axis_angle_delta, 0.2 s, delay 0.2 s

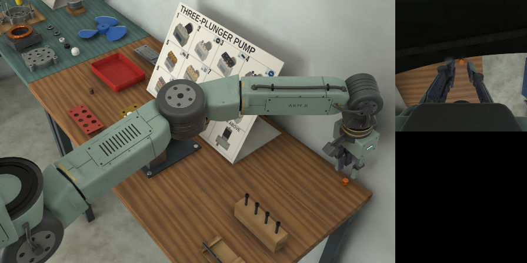R 937 -151 71, 19 -2 -98, -9 -100 0, 27. Base. Camera 258 -492 826, 41 60 -69, 82 -57 -1

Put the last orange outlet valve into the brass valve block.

position: 0.0 -0.1 -2.4
base: 0.0 0.0 0.0
